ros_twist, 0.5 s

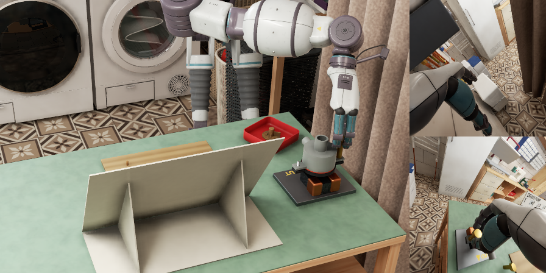R 850 157 138, 0 0 -100, 95 -31 0, 23, tips 21 36 153, 34 79 154, 9 80 154. L 572 775 199, 0 0 -100, -100 0 0, 119, tips 21 13 152, 30 -130 154, 6 -130 154. Camera 2231 -368 1035, -84 11 -53, 12 99 2

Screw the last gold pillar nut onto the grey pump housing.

right_twist: {linear: {x: 0.000, y: -0.002, z: 0.050}, angular: {x: 0.00, y: 0.00, z: 0.00}}
right_gripper: {position: 0.026}
right_thumb: {thumb_x: 0.002, thumb_y: -0.002, thumb_z: 0.000}
right_index: {index_x: 0.000, index_y: 0.004, index_z: 0.000}
right_middle: {middle_x: 0.000, middle_y: 0.002, middle_z: 0.000}
left_twist: {linear: {x: 0.000, y: 0.000, z: 0.000}, angular: {x: 0.00, y: 0.00, z: 0.00}}
left_gripper: {position: 0.119}
left_thumb: {thumb_x: 0.000, thumb_y: 0.000, thumb_z: 0.000}
left_index: {index_x: 0.000, index_y: 0.000, index_z: 0.000}
left_middle: {middle_x: 0.000, middle_y: 0.000, middle_z: 0.000}
